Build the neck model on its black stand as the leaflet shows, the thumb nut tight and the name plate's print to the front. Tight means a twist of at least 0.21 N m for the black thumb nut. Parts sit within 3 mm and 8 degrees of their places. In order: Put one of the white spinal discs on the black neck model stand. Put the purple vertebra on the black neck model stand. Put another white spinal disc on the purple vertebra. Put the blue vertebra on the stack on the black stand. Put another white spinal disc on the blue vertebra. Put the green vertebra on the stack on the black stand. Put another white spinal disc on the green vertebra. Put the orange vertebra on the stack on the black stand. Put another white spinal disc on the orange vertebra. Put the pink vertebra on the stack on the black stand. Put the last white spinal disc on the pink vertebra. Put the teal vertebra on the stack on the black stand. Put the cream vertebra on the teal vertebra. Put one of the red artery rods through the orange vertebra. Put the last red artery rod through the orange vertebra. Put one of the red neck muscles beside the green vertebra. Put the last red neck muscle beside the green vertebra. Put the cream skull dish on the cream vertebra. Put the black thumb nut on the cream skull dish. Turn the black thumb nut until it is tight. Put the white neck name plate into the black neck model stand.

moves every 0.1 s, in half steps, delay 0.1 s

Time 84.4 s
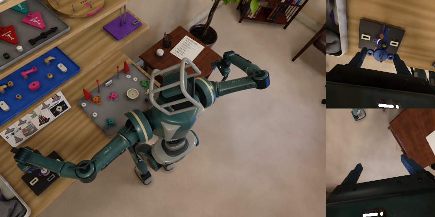C561 R650833500499600501461499592110e672745435 L384842335492599506567501574075e462780311

L498532500529498534500e561522457
L498534500531500534500e561534459
L498538500531500536500e560546467
L498546500531500536500
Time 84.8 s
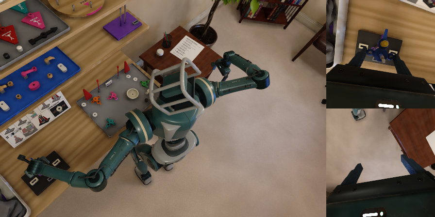C561 R651833500499600501461499592110e672745435 L384849335468591527566501575075e475787303

L498554500531500534500
L498560498526500530500
L500562498520500524500
L500558500511500515500
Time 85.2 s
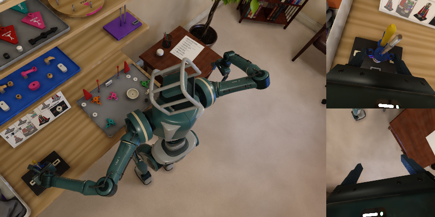C561 R651833500499600501461499592110e672745435 L384861335448573544566501575075e484803301

L500548500
L500528500
hold
hold
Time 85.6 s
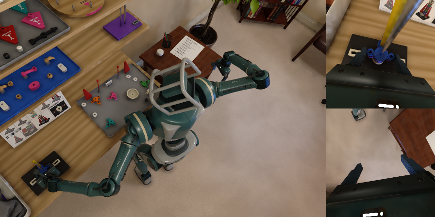C561 R651833500499600501461499592110e672745435 L384869336445569547566501575075e484808303

hold
L500502498500500500514
L500502498500500500512
L500500500
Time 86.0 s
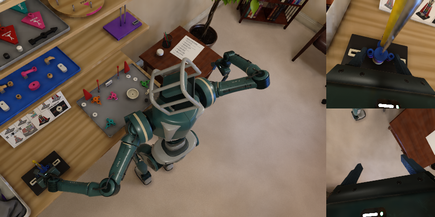C561 R651833500499600501461499592110e672745435 L384870335445570547566501575085e484809303

hold
L502496498
L515486487e517498493
L532476479500500498500e537490485
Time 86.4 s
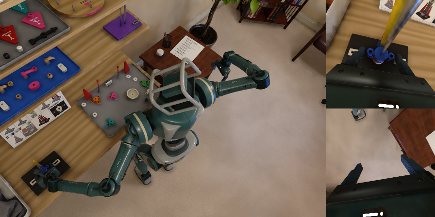C561 R651833500499600501461499592110e672745435 L384869335445570547566502575087e484808302

L560468497496500494500
L582464528491500489500
L591470561487500485500e532404475
L591478581485502483497e507396487
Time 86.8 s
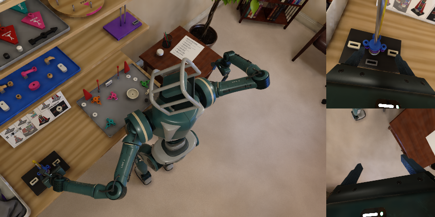C561 R651833500499600501461499592110e672745435 L398862337449575543566501575087e495794296

L586488598485506483500e480400502
L580498604484510481497e459414511
L577504610486512481500e443448521
L571508611485512483497e439482521
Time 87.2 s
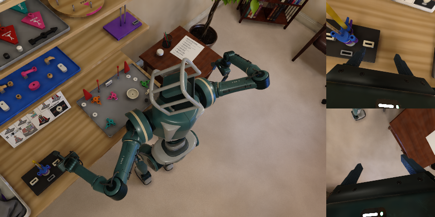C561 R651833500499600501461499592110e672745435 L416860357461585535570502572082e488776298

L567510613485512483500e432508523
L565508611485512483497e418518533
L567508611483514483500e403524548
L567508611483514485497e393528565
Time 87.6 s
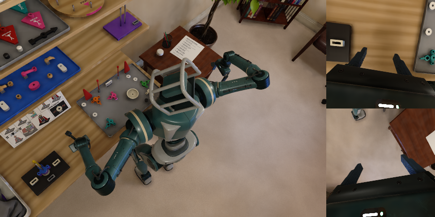C561 R651833500499600501461499592110e672745435 L429862378473592529575501566076e476778302

L567510609483512487500e388534583
L567508609483512487497
L567506609485514487500
L567506611485514489497
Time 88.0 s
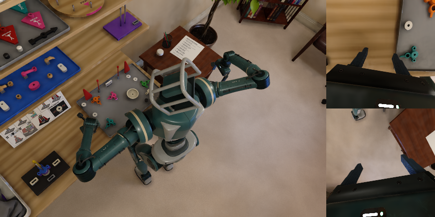C561 R651833500499600501461499592110e672745435 L444864402485597518582502558070e453784319

L565508609487514491500
L565508609489514493497
L565508609489514493500e458518656
L565506611490514495497
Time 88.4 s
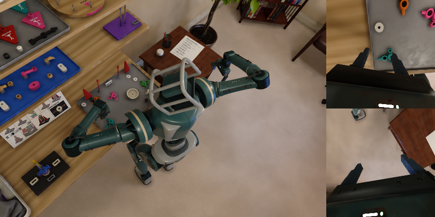C561 R651833500499600501461499592110e672745435 L458865425493599509587502549064e436790350

L563504611492512497500
L565506611494512496497
L565506613496514496500
L565506613496514496497e537510634
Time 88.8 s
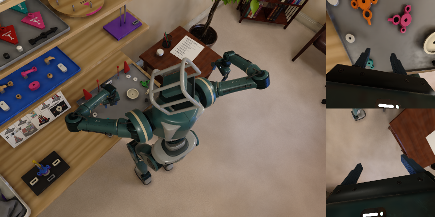C561 R651833500499600501461499592110e672745435 L473867452497600502592502540058e435795390

L565504615498514498500
L563504613500514500497
L561506612500514500500
L561506612500514500497
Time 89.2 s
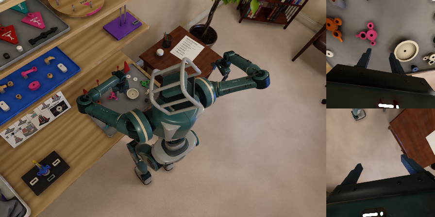C561 R651833500499600501461499592110e672745435 L487868476498600500595502530052e448797416

L561508614500514500500
L561510614500514500497
L559512606502512500500
L554514596502512500497
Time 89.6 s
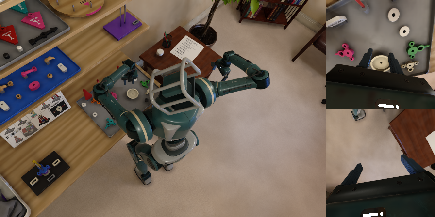C561 R651833500499600501461499592110e672745435 L501870500498600499598502520046e469800436

L540522575502510500500
L526532550
L510528525
hold
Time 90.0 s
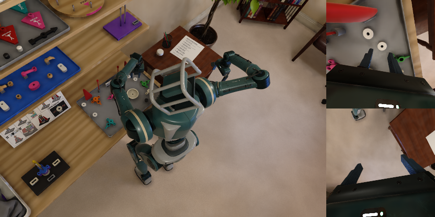C561 R651834500499600501461499592110e672745435 L509875513499600499599501515043e486804443

L496502502
hold
hold
hold
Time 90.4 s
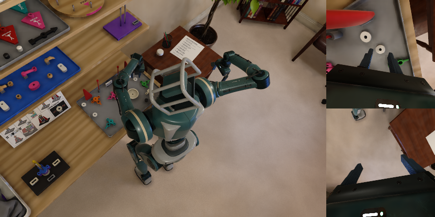C561 R651833500499600501461499592110e672745435 L509876514498600500599502515043e486804443

L498518500500502500500
L496536502
L498542500
L500536500
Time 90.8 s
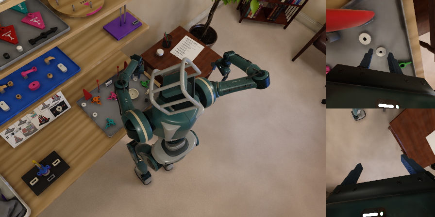C561 R651833500499600501461499592110e672745435 L509882514499600499599501514043e489807443

L500522500
hold
hold
hold
L498500500500500500460
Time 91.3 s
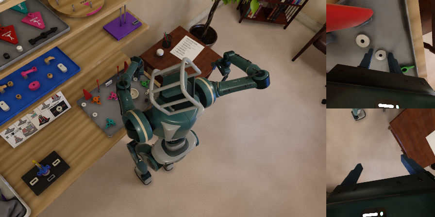C561 R651833500499600501461499592110e672745435 L509884514499600499599502514043e490808443

L500500500500500500460
L500500500500500500461
hold
hold
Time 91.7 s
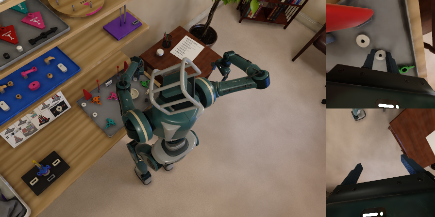C561 R651833500499600501461499592110e672745435 L509884514498600500599502514031e490808443

hold
L500488498
L500466496500498500500
L489444483500496500500
L471430458500494500500
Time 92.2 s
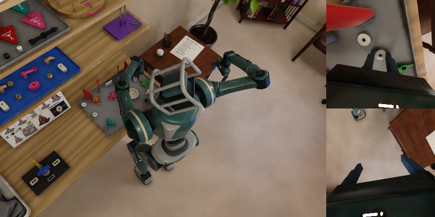C561 R651833500499600501461499592110e672745435 L509881514498600500599502515031e488807443

L452434432500492498500
L439450409498490498500
L432464397498488498500
L429470391498486500500
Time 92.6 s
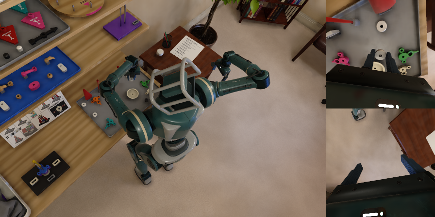C561 R651833500499600501461499592110e672745435 L499868501498600500598501520031e465799433

L429470391498486500500
L429470393498486500500
L429470395498486498500
L429470395498486498500
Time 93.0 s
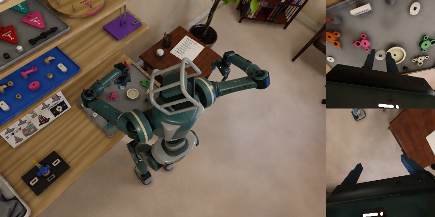C561 R651833500499600501461499592110e672745435 L483861476498600500595501531031e442793407

L429470395498486500500e453470387
L429470393498486500500e462474379
L429468391498488500500e474480374
L429470393498488500500e486484373
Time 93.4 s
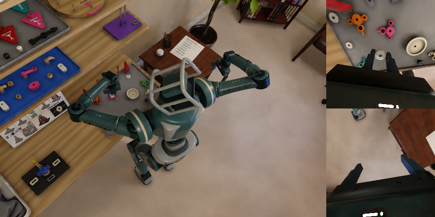C561 R651834500499600501461499592110e672745435 L468854453499600500591501540031e433788381

L429470393498486500500e498484370
L429470393498486500500
L429470393498488500500
L429470395498488500500
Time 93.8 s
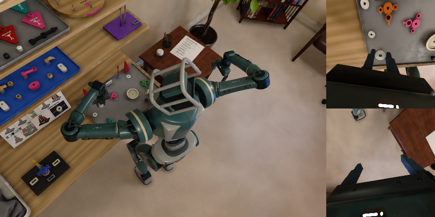C561 R651833500499600501461499592110e672745435 L454848434499600500588501548031e433786360

L430470397500486500500
L428470397500486500500
L427470395498486500500
L428470395498486500500
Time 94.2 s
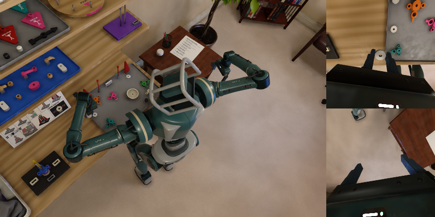C561 R651833500499600501461499592110e672745435 L437841409499600500582501557031e445785330

L430470397498488500500e555506429
L432470397500488500500e552510444
L432468397500486500500e544510452
L432468397498486500500e535506465
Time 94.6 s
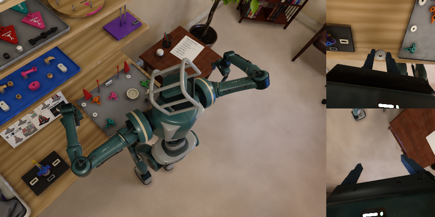C561 R651833500499600501461499592110e672745435 L424835390499600499577501564031e453786319

L429472395498488500500e528504474
L427476393498488500500e523502480
L425482394498490502500e513500489
L424490396498492502500e502498498
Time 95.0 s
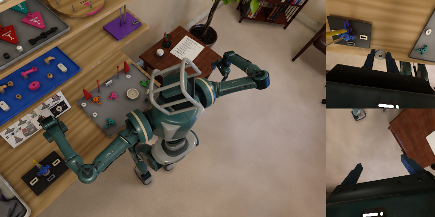C561 R651834500499600501461499592110e672745435 L409829367500600499570501571031e460787313

L422496398498494502500e494498504
L424504402498496500500e487494511
L431508413e481494518
L447510434498498502500e479496518
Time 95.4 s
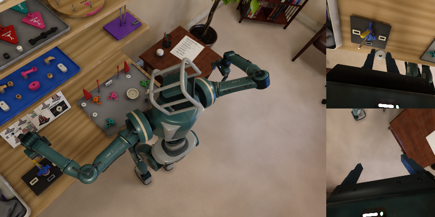C561 R651833500499600501461499592110e672745435 L391828343500600499567500574031e458786314

L467508461
L485504483
hold
hold
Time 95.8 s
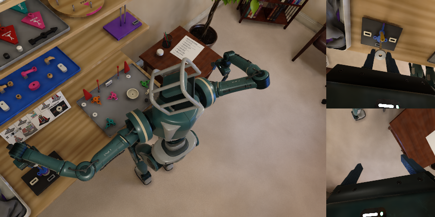C561 R651833500499600501461499592110e672745435 L385830335499600498566502575031e456786316

L498500502
hold
hold
hold
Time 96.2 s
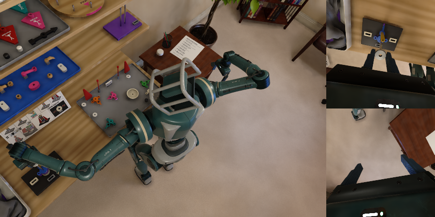C561 R651833500499600501461499592110e672745435 L385830335499600498566502575031e456786316

hold
L496500502
L494502504
L494504502
L498506500
L500508500
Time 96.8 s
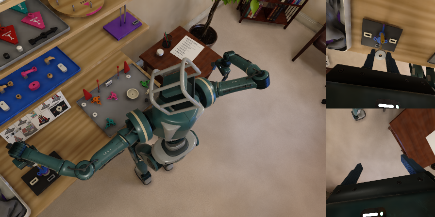C561 R651833500499600501461499592110e672745435 L384830336499600498566502575031e455786317

L500510500
L500510500
L500510498
L502512498
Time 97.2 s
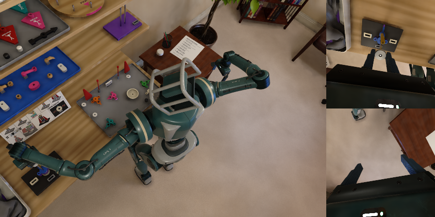C561 R651833500499600501461499592110e672745435 L384832336499600498566502575031e456786316

L502512500
L500512500
L500512500
L500512500
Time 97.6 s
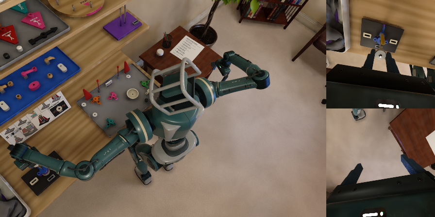C561 R651833500499600501461499592110e672745435 L384835335499600498566502575031e456786316

L500510500
hold
hold
L498512500502500502508
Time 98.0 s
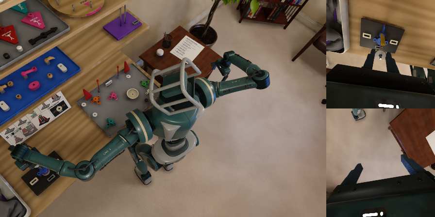C561 R651833500499600501461499592110e672745435 L384837336499600498566502575031e456786316

L498524500506500506500
L498526500513500513500
L498524500518500521500
L498526500524500528500e553524460
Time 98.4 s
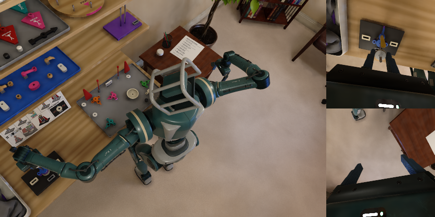C561 R651833500499600501461499592110e672745435 L384841336493600505566501575031e461787312

L498530500529500532500e559536459
L498532500529500532500e565540463
L498534500529500534500e560550471
L500540498529502534500
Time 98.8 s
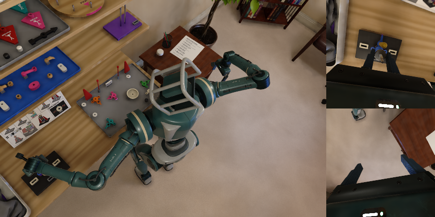C561 R651834500499600501461499592110e672745435 L384847336470592524566502575031e474796304

L500548498529502532500
L500556496529500532500
L500558498526500530500
L500554498518500519500
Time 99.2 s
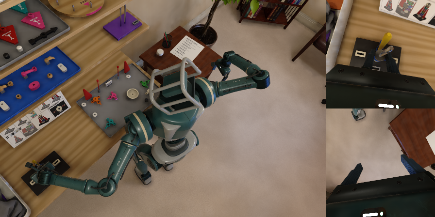C561 R651834500499600501461499592110e672745435 L384855336452578541566501575031e483807302

L502544498507500507500
L502524498
hold
hold
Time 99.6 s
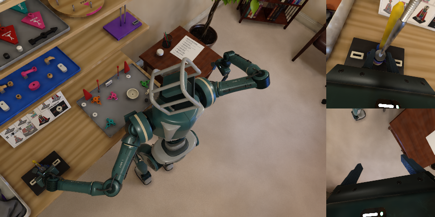C561 R651833500499600501461499592110e672745435 L384864336445570547566501575031e487815304

hold
L502500498500500500515
L502500498500500500512
L500500498
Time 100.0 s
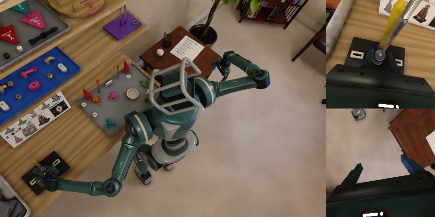C561 R651833500499600501461499592110e672745435 L384864335445570547566501575040e487815304

hold
L508492493e510504497
L523482480
L547472486498500496500
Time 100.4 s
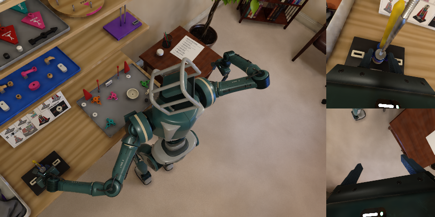C561 R650834500499600501461499592110e672745435 L385863334445570547566501575043e488816304

L573464514493500492500e555436464
L590464547489502487500e547384456
L596472573487506483500e524376468
L593482591485518483503e501382484
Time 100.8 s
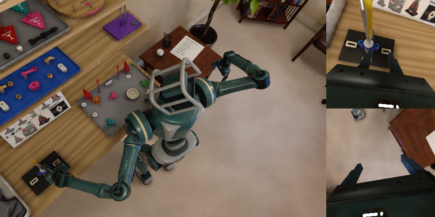C561 R651834500499600501461499592110e672745435 L404855342452577542567501574043e499796296

Re500500500 L590486599483530483500e482404497
L586492603483540483500
L583496606483548485500
L583496608481552487505e439474519
